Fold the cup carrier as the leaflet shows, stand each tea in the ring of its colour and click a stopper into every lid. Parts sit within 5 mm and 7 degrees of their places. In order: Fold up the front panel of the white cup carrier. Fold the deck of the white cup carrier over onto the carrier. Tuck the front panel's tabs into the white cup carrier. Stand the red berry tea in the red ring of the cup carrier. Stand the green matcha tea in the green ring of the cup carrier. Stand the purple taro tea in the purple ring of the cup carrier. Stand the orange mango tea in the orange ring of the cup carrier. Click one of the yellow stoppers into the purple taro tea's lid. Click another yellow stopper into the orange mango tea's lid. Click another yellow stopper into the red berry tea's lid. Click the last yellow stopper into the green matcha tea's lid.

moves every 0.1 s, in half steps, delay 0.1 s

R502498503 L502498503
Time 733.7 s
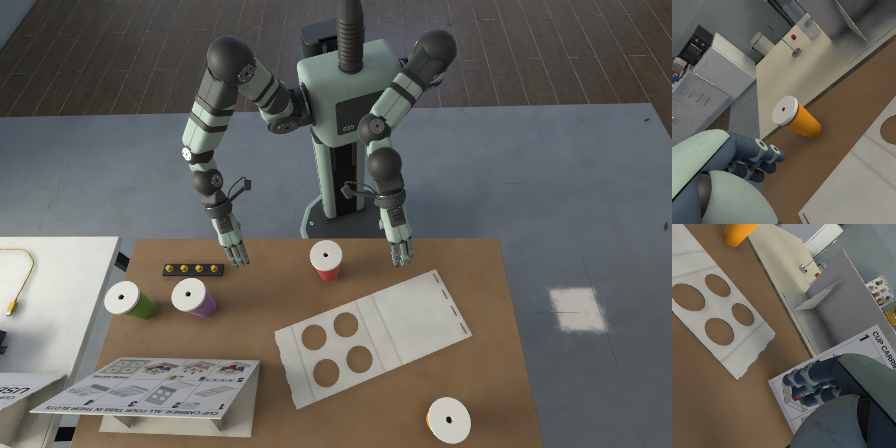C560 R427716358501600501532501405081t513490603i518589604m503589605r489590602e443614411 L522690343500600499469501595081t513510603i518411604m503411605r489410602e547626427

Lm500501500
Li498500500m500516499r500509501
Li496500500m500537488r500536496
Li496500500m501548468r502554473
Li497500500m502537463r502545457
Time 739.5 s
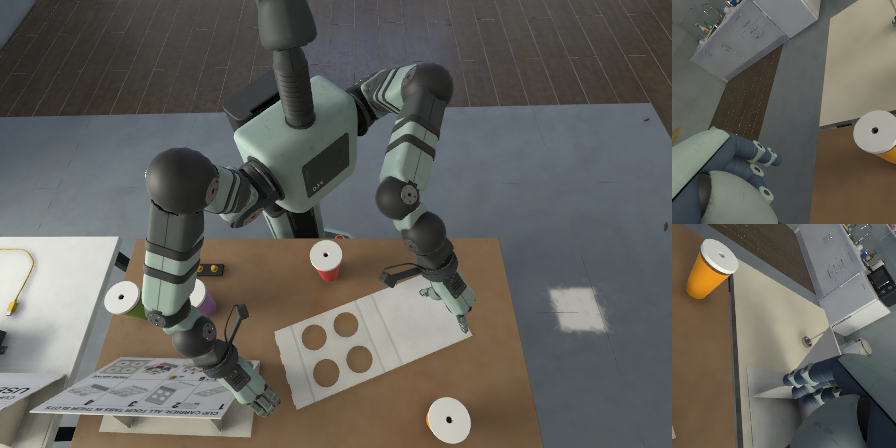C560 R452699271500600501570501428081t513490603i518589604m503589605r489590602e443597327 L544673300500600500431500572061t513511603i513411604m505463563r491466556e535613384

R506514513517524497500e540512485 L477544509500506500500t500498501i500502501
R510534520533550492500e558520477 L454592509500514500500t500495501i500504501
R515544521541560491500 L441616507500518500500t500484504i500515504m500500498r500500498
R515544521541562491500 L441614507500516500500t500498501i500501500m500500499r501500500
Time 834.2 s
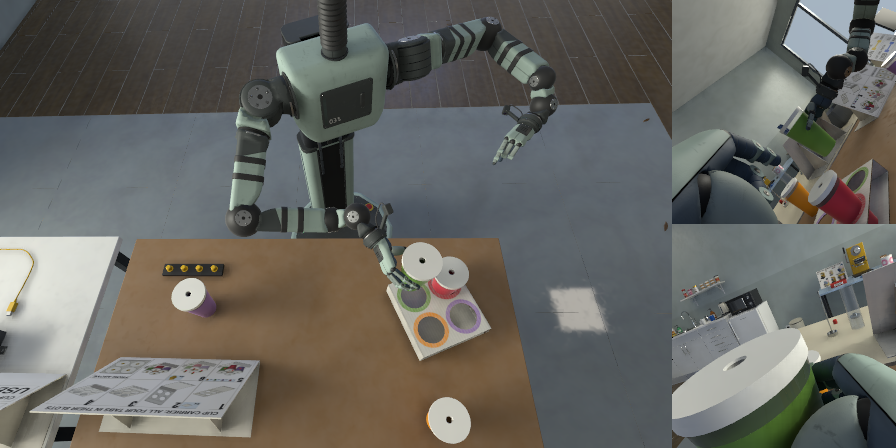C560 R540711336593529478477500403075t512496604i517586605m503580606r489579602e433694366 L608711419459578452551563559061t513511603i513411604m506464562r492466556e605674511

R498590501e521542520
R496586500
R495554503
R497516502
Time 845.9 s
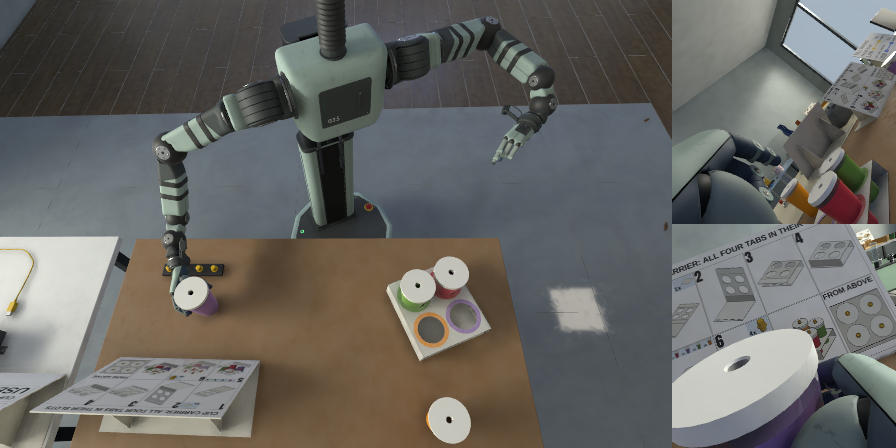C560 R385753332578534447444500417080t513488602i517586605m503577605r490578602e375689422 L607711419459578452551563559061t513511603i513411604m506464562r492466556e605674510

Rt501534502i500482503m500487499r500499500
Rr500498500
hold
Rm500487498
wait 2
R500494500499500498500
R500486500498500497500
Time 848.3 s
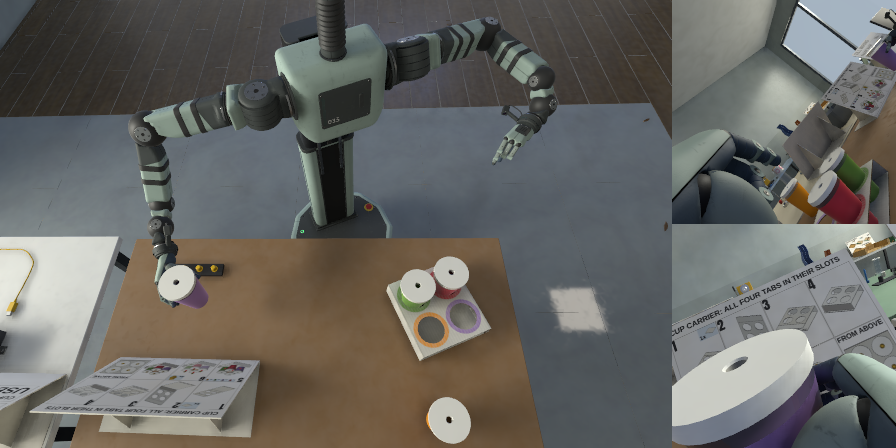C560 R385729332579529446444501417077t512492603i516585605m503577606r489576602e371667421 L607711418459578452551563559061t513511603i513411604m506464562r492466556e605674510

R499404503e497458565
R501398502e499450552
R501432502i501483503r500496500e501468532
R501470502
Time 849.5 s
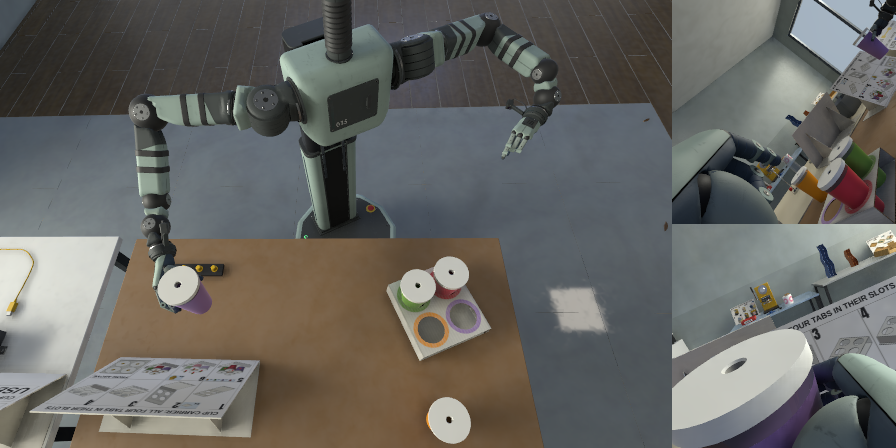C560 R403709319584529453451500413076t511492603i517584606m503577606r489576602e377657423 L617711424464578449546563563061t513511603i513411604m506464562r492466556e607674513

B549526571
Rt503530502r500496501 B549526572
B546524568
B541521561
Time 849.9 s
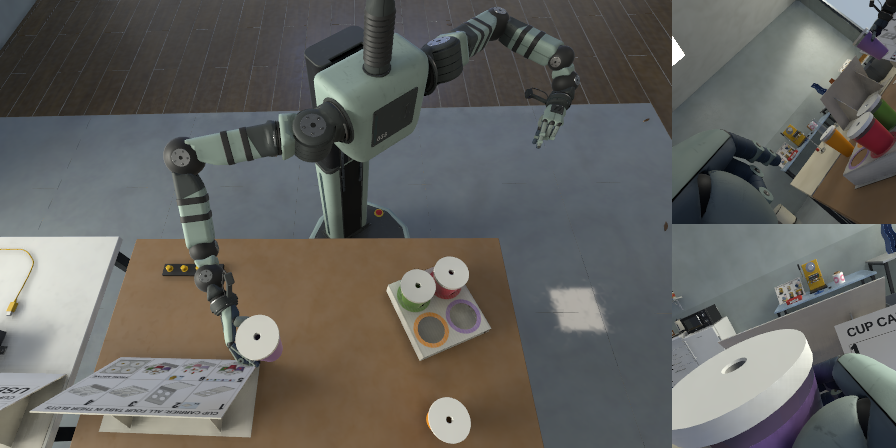C560 R448710293590529469468500405076t511492603i517584606m503577606r489576602e405657388 L639711434473578444534562570061t513511603i513411604m506464562r492466556e613674522

B533517549
B523512534
B512506517
Rt503529502i499486503
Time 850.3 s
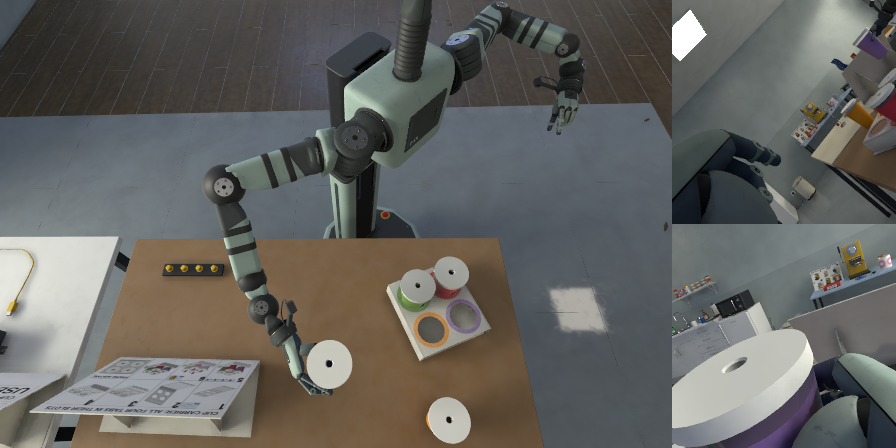C560 R489709278594530483483500402076t512492603i517584606m503577606r489576603e430657367 L656712447482578440522563575061t513511603i513411604m506464562r492466556e615674530

hold
hold
hold
hold
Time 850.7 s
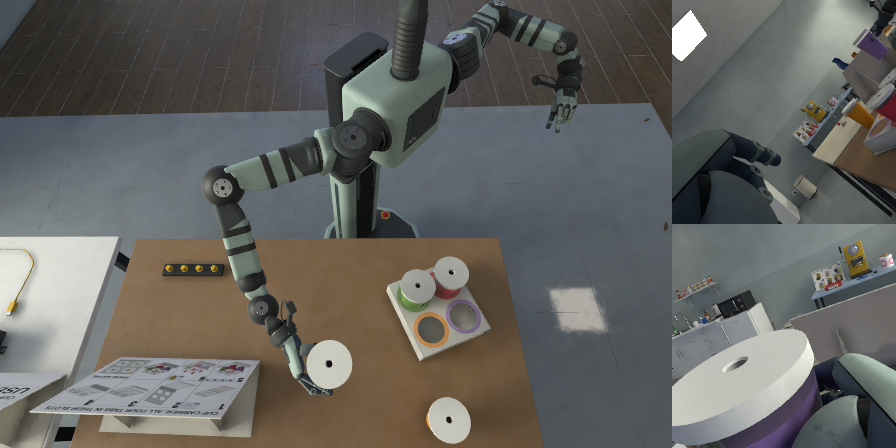C560 R487709278594529483483500402076t512491603i516585606m503577606r489576603e432657366 L655711447483578440523563575061t513511603i513411604m506464562r492466556e616674530

hold
hold
hold
R536496521500484500500
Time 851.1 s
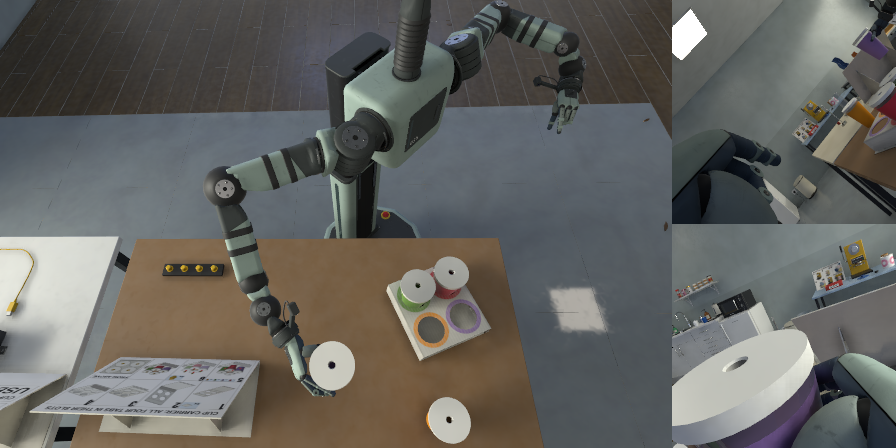C560 R488709278594529483483500402076t512491603i516585606m503577606r489576603e432658365 L656711447482578440522563575061t513511603i513411604m506464562r492466556e616674530

R577496538500468500500
R601498547500458500500
R599498548500458500500
R596496547500458500500
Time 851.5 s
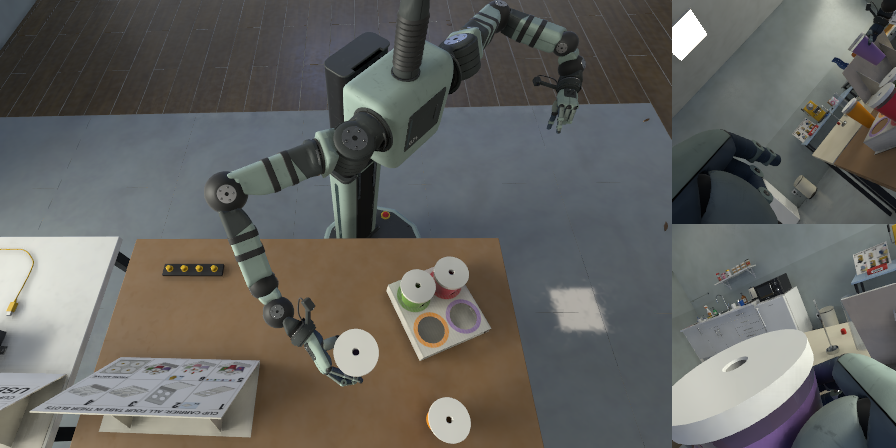C560 R501709284596529501501500400076t512491603i516584606m503576606r489576603e434657362 L655711447482578440522563575061t513511603i513411604m506464562r492466556e616674530

R596496547500460500500
R596496547500460500500
R594496548500460500500t501528502i501486503r500496500
R595496546500458500500
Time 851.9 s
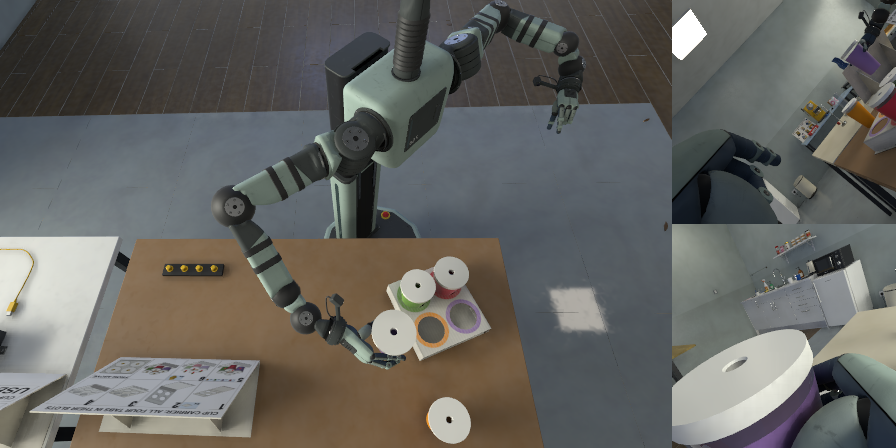C560 R524710296590529532534500406076t512492603i516584606m503576606r489576603e438659354 L655711447482578440522563575061t513511603i513411604m506464562r492466556e616674530

R596498547500458500500
R598496546499460498500
R598496546497460499500
R596496547498460501500
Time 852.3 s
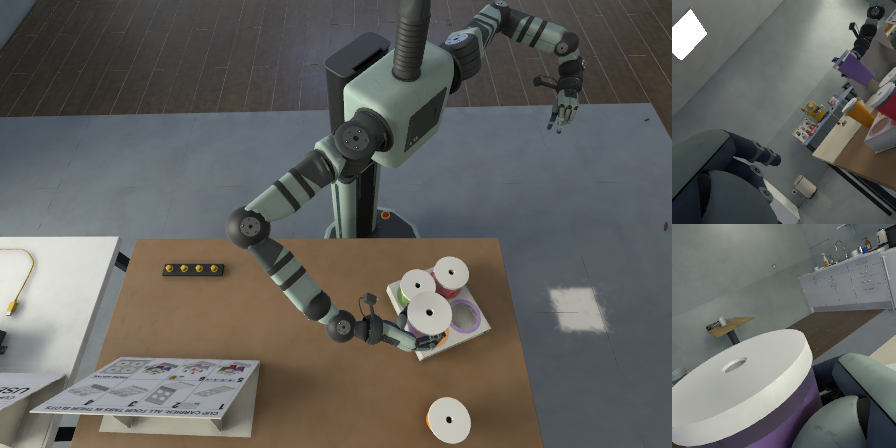C560 R542710305579529555557500418076t512492603i517584606m503577606r489576603e446663343 L656711447482578440522563575061t513511603i513411604m506464562r492466556e616674530

R599496548500460500500
R599496548500460500500
R596498547500460500500
R583508541498466501500
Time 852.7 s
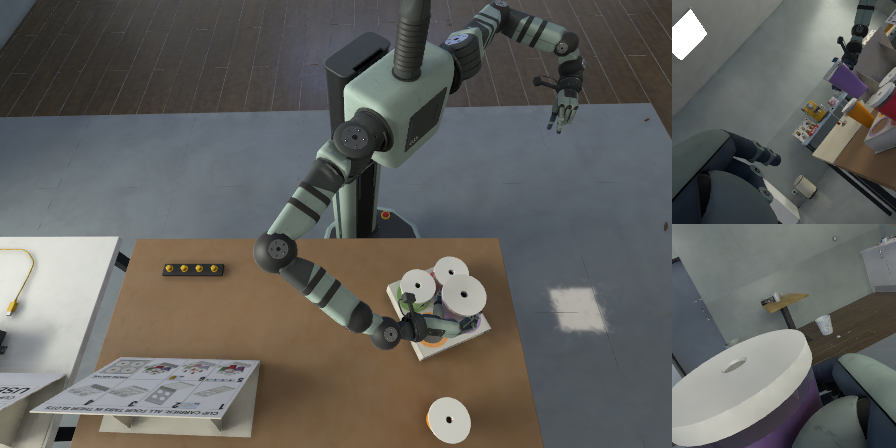C560 R565710316556529577581500441076t512492603i517584606m503577606r489576603e460668331 L656711447482578440522563575061t513511603i513411604m506464562r492466556e616674530

R563526532498474501500i500488502m501486499
R535550519500484500500e557534482
R512572509
R499584503
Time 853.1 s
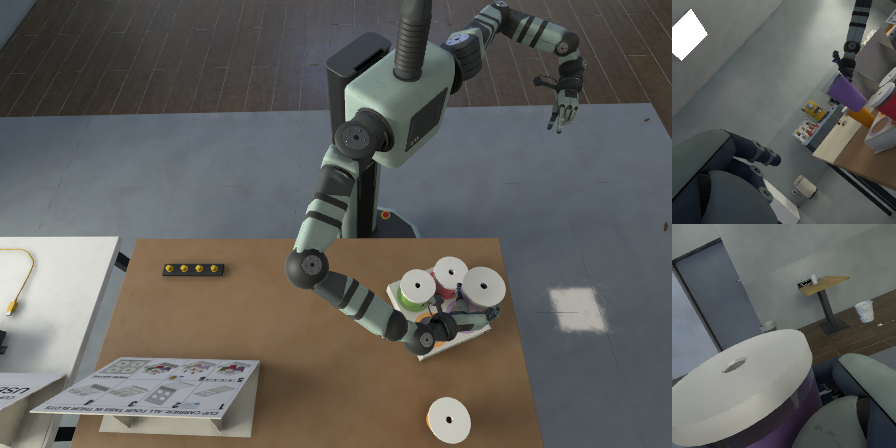C560 R576718322542529586590500456077t512492603i517585605m503577606r489576603e476673324 L656711447482578440522563575061t513511603i513411604m506464562r492466556e616674530

R498578501
R497550502
R497518502
R498498501
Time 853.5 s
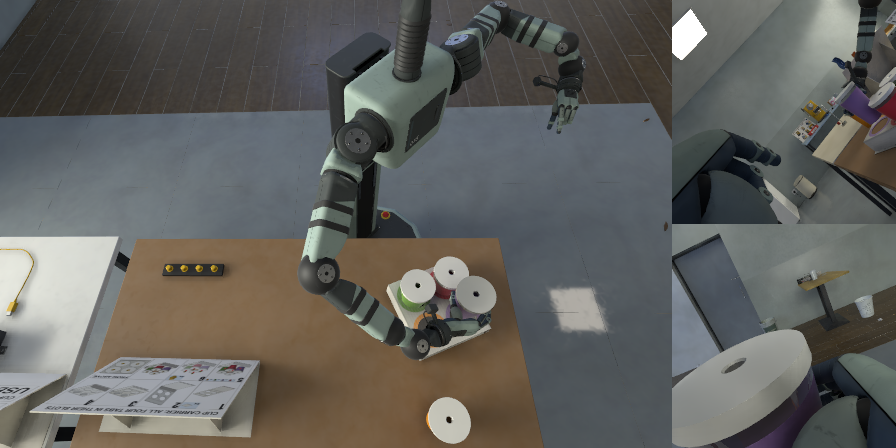C560 R576732321543529586589500455077t512492603i517585605m503577606r489576603e481681324 L656711447482578440522563575061t513511603i513411604m506464562r492466556e616675530

hold
hold
hold
R502506496
R507514491501500502500
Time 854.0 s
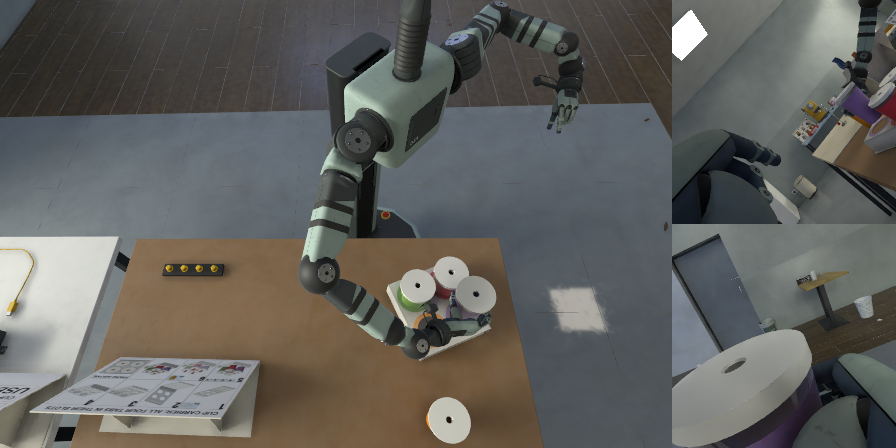C560 R576732322543529586589500455077t512492603i517585605m503577606r489576603e481681324 L656711447482578440522563575061t513511603i513411604m506464562r492466556e616675530

R510518489502500503500
R510518489
R506520494
R499524498
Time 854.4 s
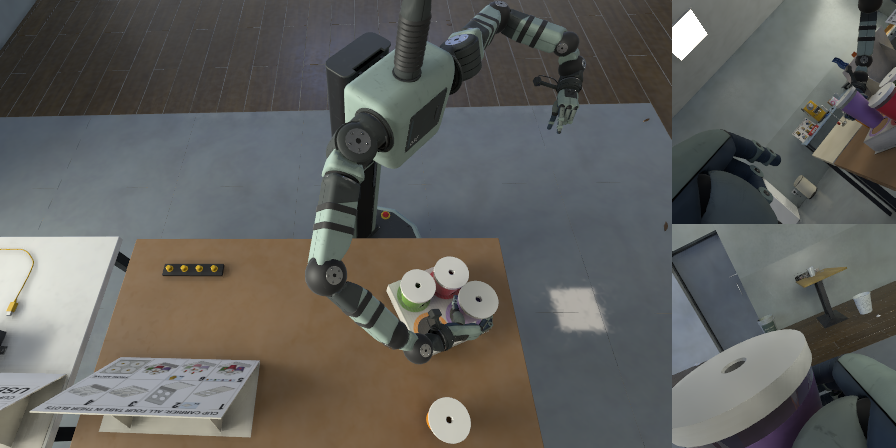C560 R578736319542529586589502455077t512492603i517585605m503577606r489576603e486683324 L656711447482578440522563575061t513511603i513411604m506464562r492466556e616674530

R498524501
R498524501
R498514501
hold
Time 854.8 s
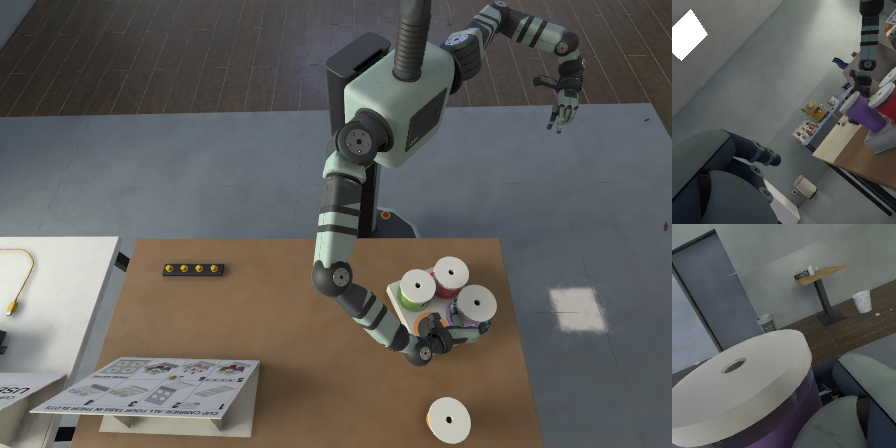C560 R579741319542529586589502455077t512492603i517585605m503577606r489576603e488687324 L656711447482578440522563575061t513511603i513411604m506464562r492466556e616675530

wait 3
Rt502527502i500488502
hold
R497494502
hold
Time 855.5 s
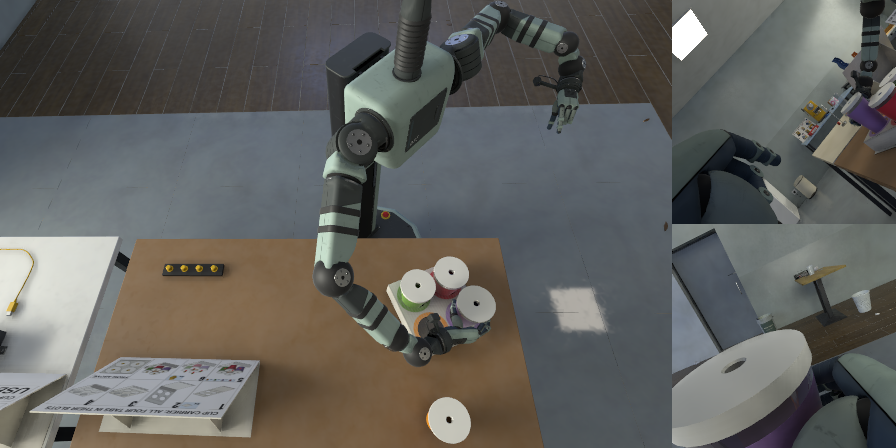C560 R579742319543529586589502455077t512492603i517585605m503577606r489576603e489687324 L656711447482578440522563575061t513511603i513411604m506464562r492466556e616675530

R498496501
hold
R498500501
R498518501
R498536501
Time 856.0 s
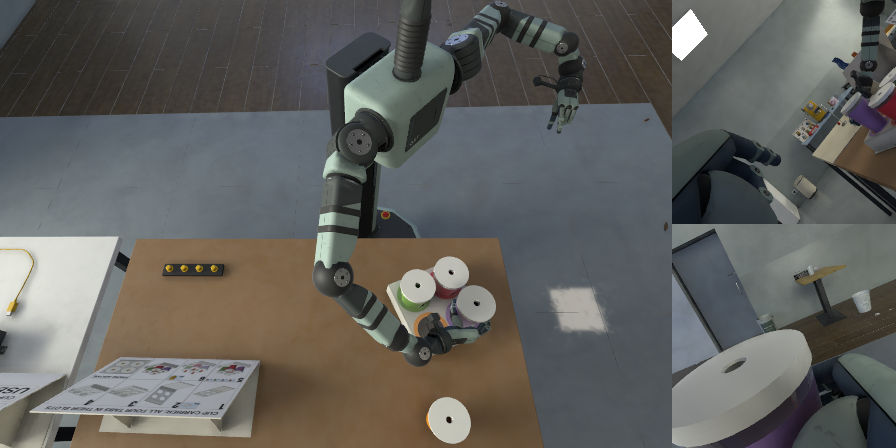C560 R579742319543529586589502455077t512492603i517585605m503577606r489576603e489687324 L656711447482578440522563575061t513511603i513411604m506464562r492466556e616675530

R498540501
R498534501
R498526501
R497520502
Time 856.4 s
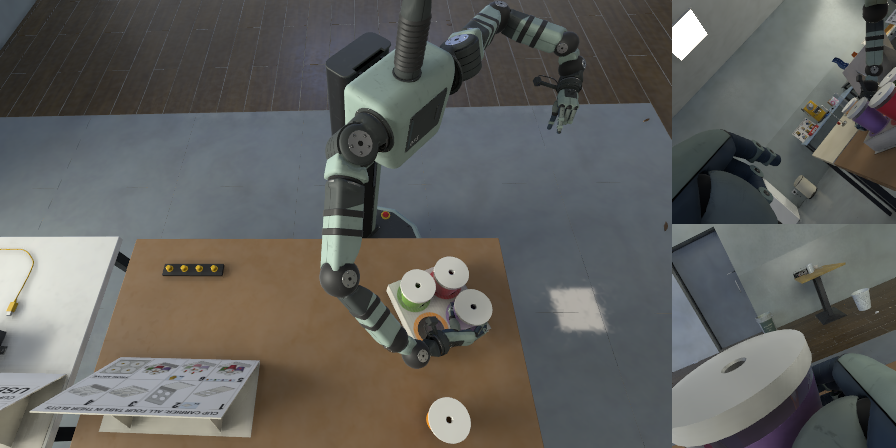C560 R579750319543529586589502455077t512492603i517585605m503577606r489576603e492693326 L656711447482578440522563575061t513511603i513411604m506464562r492466556e616674530

R498508501500500500500
hold
hold
hold
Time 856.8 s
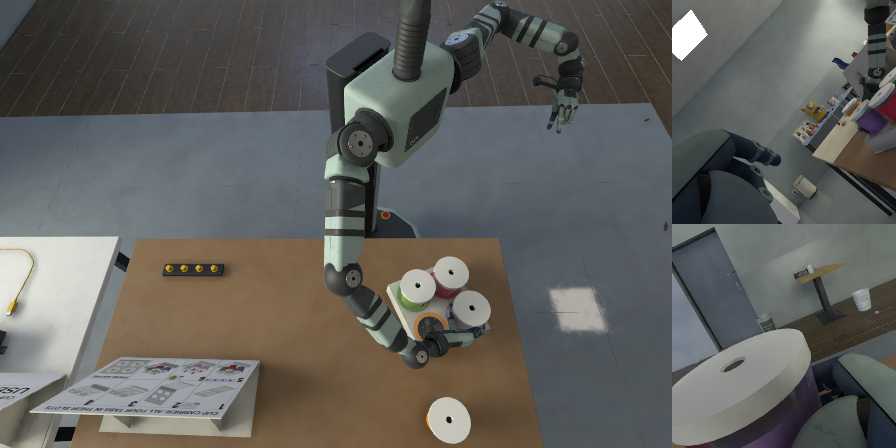C560 R579753319543529586589501455077t513491603i517585606m503577606r489576603e494695327 L656711447482578440522563575061t513511603i513411604m506464562r492466556e616674530

hold
R497502502
R497504502t501520502i499491502m500490500r500497500
Rt500507501i500497501m500496500r500499500
Rt500499500i500501500m500501500r500501500
hold
Rt499499500i500501500r500501500
Rt499499500m500501500
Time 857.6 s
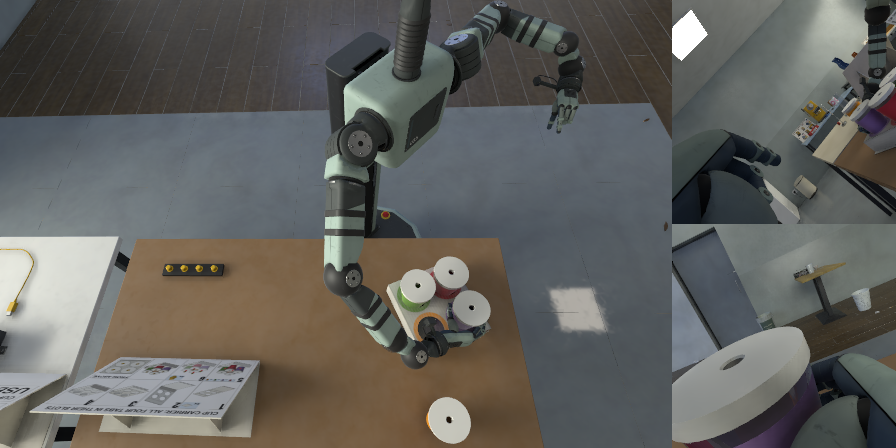C560 R578753319543529586589501455081t514489603i518587605m504579606r489577603e494695327 L656711447482578440522563575061t513511603i513411604m506464562r492466556e616674530

Rt499498500i500503499m500502500r500503500
Rt499497499i500507496m500509500r500508500
Rt499496498i500511494m500514497r500515498
Rt499496498i500511494m500513497r500514497
Rt499498498i500509495m500508497
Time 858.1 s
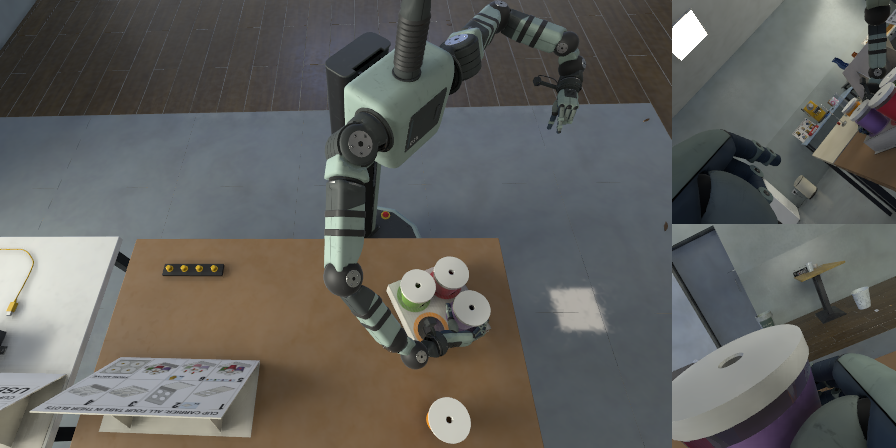C560 R578753319542529586589502455081t513485601i518592603m504587606r489586603e494695327 L656711447482578440522563575061t513511603i513411604m506464562r492466556e616674530

Rt500500499i500505497r500504498
Rt500502500i500502498
Ri500501499
Rt502502501i500500499
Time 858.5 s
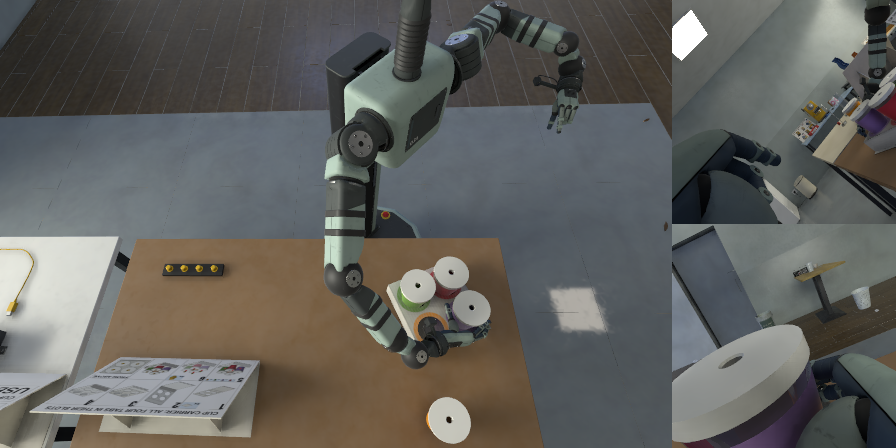C560 R579753319542529586589502455081t513483600i518596601m504595603r489595600e494695327 L656711447482578440522563575061t513511603i513411604m506464562r492466556e616674530

Ri500500499
R498498497t500501500i500501499
R487494475t499500500
R475490450
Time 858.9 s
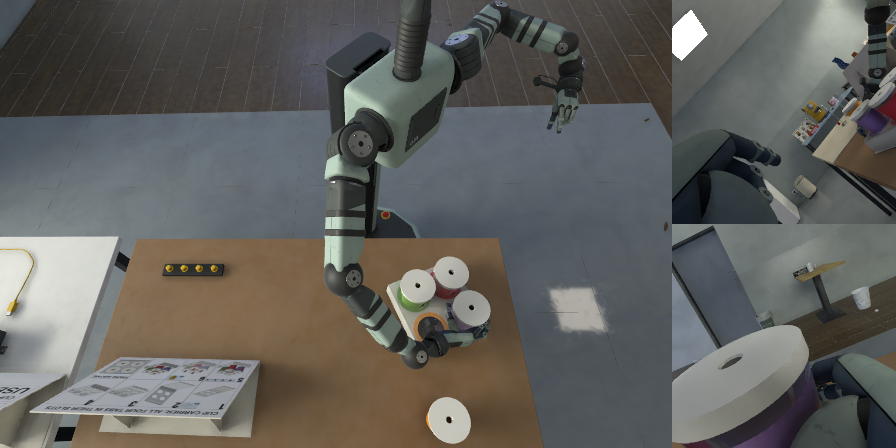C560 R579753319542529586589502455081t514485601i518593603m504595603r489595600e494695327 L656711447482578440522563575061t513511603i513411604m506464562r492466556e616674530

R463480431
R462466429
R473434451
R486408476
